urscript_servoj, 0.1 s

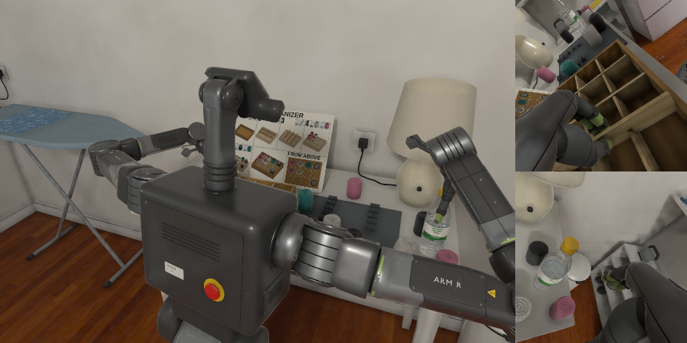R joints 65 82 -23 125 69 -105 61, 410 -414 233, 0 0 -100, 86 -50 0, 96, tips 15 -12 123, 21 106 124, 4 106 125, -13 107 122, -28 104 102. L joints 81 73 -74 100 119 -68 -60, 449 299 72, 0 -5 -100, -17 98 -5, 0, tips 14 -39 124, 23 -54 125, 6 -55 125, -10 -43 56, -22 -42 51. Torso joints 183. Camera -417 -391 738, 74 47 -48, 52 -85 -4
servoj([1.1290, 1.4244, -0.4030, 2.1856, 1.2089, -1.8282, 1.0629]) # right
rq_move(0) # right
set_thumb([0.015, -0.012, 0.123]) # right
set_index([0.021, 0.106, 0.124]) # right
set_middle([0.004, 0.106, 0.125]) # right
set_ring([-0.013, 0.107, 0.122]) # right
set_little([-0.028, 0.104, 0.102]) # right
servoj([1.4198, 1.2768, -1.2865, 1.7530, 2.0751, -1.1902, -1.0544]) # left
rq_move(255) # left
set_thumb([0.014, -0.039, 0.124]) # left
set_index([0.023, -0.054, 0.125]) # left
set_middle([0.006, -0.055, 0.125]) # left
set_ring([-0.010, -0.043, 0.056]) # left
set_little([-0.022, -0.042, 0.051]) # left
set_torso([0.183])

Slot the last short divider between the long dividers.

servoj([1.4086, 1.2790, -1.2893, 1.7557, 2.0736, -1.1803, -1.0617]) # left
set_thumb([0.016, -0.054, 0.119]) # left
set_index([0.021, -0.044, 0.121]) # left
set_middle([0.006, -0.049, 0.122]) # left
set_ring([-0.011, -0.042, 0.056]) # left
set_little([-0.021, -0.041, 0.052]) # left
